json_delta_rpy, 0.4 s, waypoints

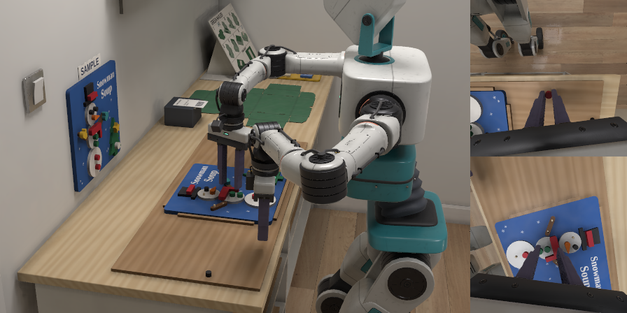R 432 31 876, 1 1 -100, 90 -43 1, 41. L 307 268 860, 1 0 -100, -9 100 0, 17. Base. Camera 132 1714 1701, 15 -90 -40, -98 -17 1

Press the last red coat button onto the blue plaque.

{"right": {"position": {"x": -55.4, "y": -135.1, "z": -0.9}, "rotation": {"roll": -0.2, "pitch": 0.3, "yaw": 28.5}}, "left": {"position": {"x": 13.3, "y": -137.9, "z": 20.9}, "rotation": {"roll": -0.1, "pitch": 0.3, "yaw": -0.5}, "grip": 0.12}, "base": {"forward": 0.1, "left": -0.1, "turn_left": 0.0}}
